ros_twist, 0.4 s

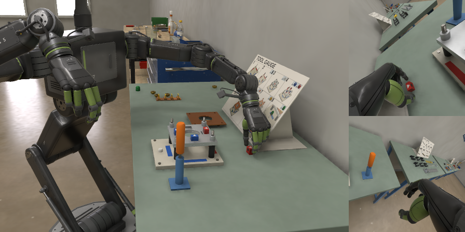R 430 -331 245, 0 0 -100, 100 -8 0, 41, tips 15 19 124, 24 75 125, 6 75 126, -10 40 66, -21 39 60. L 656 169 28, 0 0 -100, -77 63 0, 26, tips 15 -18 125, 15 -75 126, 6 -43 74, -10 -40 66, -22 -39 59. Base. Camera 1002 -747 517, -55 75 -37, 80 60 2

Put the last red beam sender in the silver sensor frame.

right_twist: {linear: {x: 0.000, y: 0.000, z: 0.000}, angular: {x: 0.00, y: 0.00, z: 0.00}}
right_gripper: {position: 0.041}
right_thumb: {thumb_x: 0.000, thumb_y: 0.000, thumb_z: 0.000}
right_index: {index_x: 0.000, index_y: 0.000, index_z: 0.000}
right_middle: {middle_x: 0.000, middle_y: 0.000, middle_z: 0.000}
right_ring: {ring_x: 0.000, ring_y: 0.000, ring_z: 0.000}
right_little: {little_x: 0.000, little_y: 0.000, little_z: 0.000}
left_twist: {linear: {x: 0.000, y: 0.000, z: 0.000}, angular: {x: 0.00, y: 0.00, z: 0.00}}
left_gripper: {position: 0.011}
left_thumb: {thumb_x: 0.000, thumb_y: -0.018, thumb_z: 0.000}
left_index: {index_x: 0.000, index_y: 0.020, index_z: 0.000}
left_middle: {middle_x: 0.000, middle_y: 0.000, middle_z: 0.000}
left_ring: {ring_x: 0.000, ring_y: 0.000, ring_z: 0.000}
left_little: {little_x: 0.000, little_y: 0.000, little_z: 0.000}
cmd_vel: {linear: {x: 0.000, y: 0.000}, angular: {z: 0.000}}
